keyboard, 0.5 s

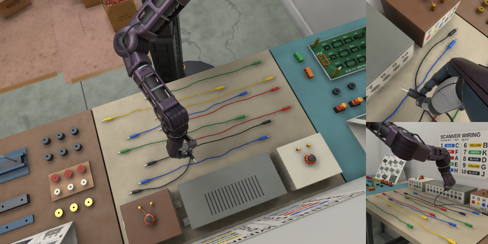R -24 860 212, 56 83 -1, -74 49 -46, 0, tips 13 31 104, 14 48 106, 6 38 52, -8 36 47, -18 35 42. Base. Camera 965, -5 93 36, 100 5 0

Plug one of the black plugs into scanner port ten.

> a10 f20 s11 i1 e2 thumb 1 6 -3 index 2 -9 -6 middle 0 0 1 little 0 0 1
